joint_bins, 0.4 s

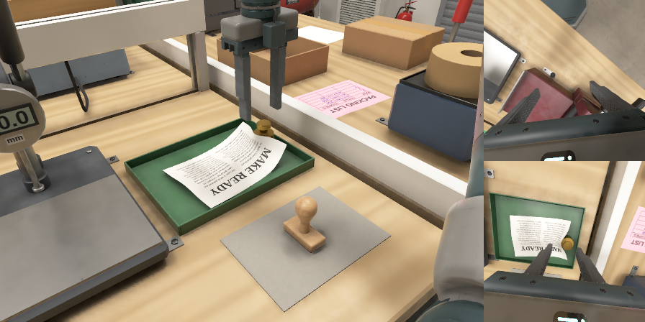R joints 30 126 -37 93 -60 86 26, 293 -731 104, 0 0 -100, -69 -72 0, 61. L joints 124 -19 -122 14 139 -111 33, 678 -79 245, 0 0 -100, 0 100 0, 128. Torso joints 518. Camera 214 -121 409, 16 -81 -57, -98 -17 -3

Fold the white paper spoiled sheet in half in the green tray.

127 128 130 130 128 128 130 122 128 128 128 128 128 128 128 255 128
